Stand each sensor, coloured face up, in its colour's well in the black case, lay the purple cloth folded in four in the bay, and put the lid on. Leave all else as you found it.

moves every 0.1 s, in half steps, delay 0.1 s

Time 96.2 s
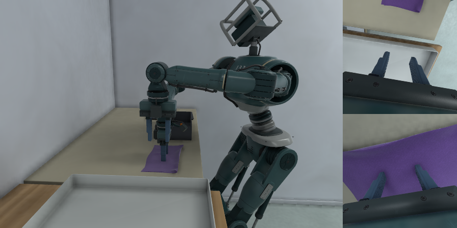C515 R492614507500600499491499400067e507545579 L491573445501600500599499485046e563526433

R501508502500500500490
hold
R499508502502500499490
R500508500
R502508501500500500490
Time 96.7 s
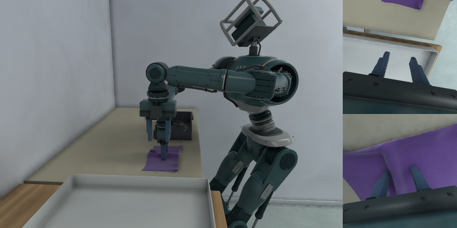C515 R492614507500600499491499400044e507545579 L491573445501600500599499485046e563526433

R501508502
R499508502500500500491
hold
R501508502502500499492
hold
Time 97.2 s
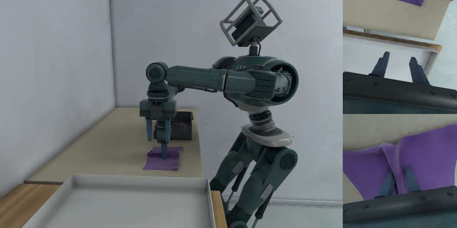C515 R492614507500600498491498400026e507545579 L491573445501600500599499485046e563526433

R500508500500500500492
hold
R501508502500500500494
R501508502502500499494
R500508500
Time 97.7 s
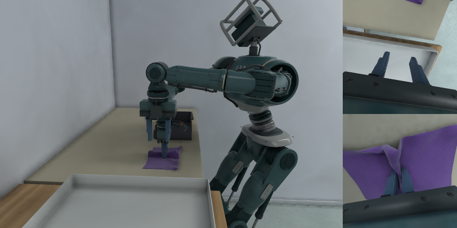C515 R492614507499600498491498400008e507545579 L491573445501600500599499485046e563526433

hold
hold
hold
R500498500
R498480499498500501495
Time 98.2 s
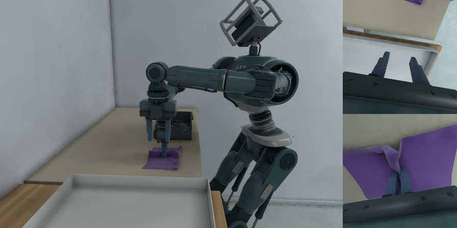C515 R492614507500600499491499400004e507545579 L491573445501600500599499485046e563526433

R498460499
R500442500
R498428501
R499424502
R501424504499500498500
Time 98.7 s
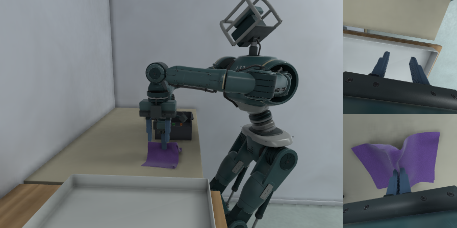C515 R492602507499600498491498400003e505538581 L490573445501600500599499485046e563526433

R502422506
R502420508
R502416508
R501416510
R504420522
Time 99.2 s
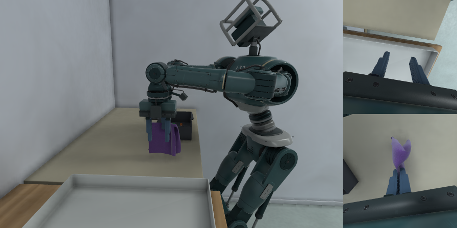C515 R492582509500600498491498400003e504527584 L490573445501600500599499485046e563526433

R507426538
R506436559
R509452576
R509474591
R508490602
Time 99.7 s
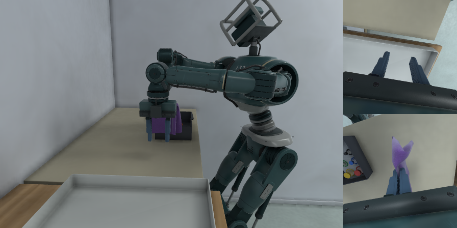C515 R494561522500600498491498400003e502517597 L490573445501600500599499485046e563526433

R510500607
R512504607
R514504606
R516504606502498499500
R515504604
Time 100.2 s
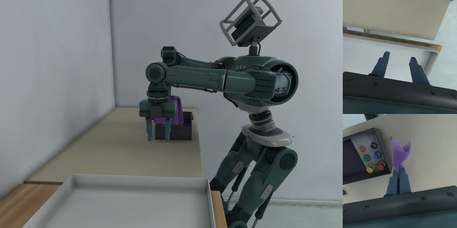C515 R497560551499600498491498400003e502518626 L490573445501600500599499485046e563526433

R513502602
R511500605
R511498605
R510500607
R510504607501498498500
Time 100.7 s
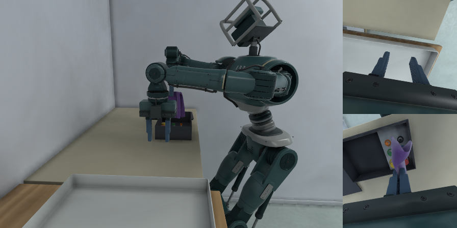C515 R500559579499600498492498400003e513521653 L490573445501600500599499485046e563526433

R511506605
R511506605
R511506605
R511506603
R511502605
